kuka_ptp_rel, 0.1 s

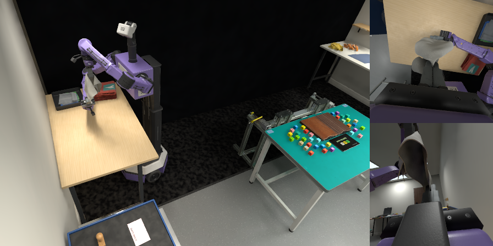R joints 60 26 85 91 73 -73 -149, 455 89 1126, 11 70 71, 99 -16 1, 2. L joints 129 31 94 91 68 145 2, 408 97 1326, 0 0 -100, -14 -99 0, 6. Torso joints 809. Base. Camera 795 1629 2219, -48 -59 -65, -81 57 8

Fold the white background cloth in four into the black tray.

R: GRIP(0.0)
L: GRIP(0.0)
